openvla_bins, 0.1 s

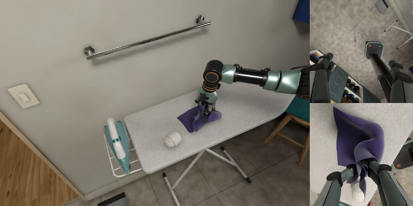R 233 36 888, 3 67 74, 68 53 -50, 0, tips 0 -10 146, 12 4 147, -12 5 148. L 5 332 78, 12 73 68, 39 -66 64, 126, tips 0 75 145, 12 -74 147, -12 -74 147. Camera 1635, -11 -73 -68

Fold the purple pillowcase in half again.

125 127 137 127 131 130 1 128 128 128 128 128 128 128 128 128 128 128 128 128 128 128 255 128 128 128 128 128 128 128 128 128
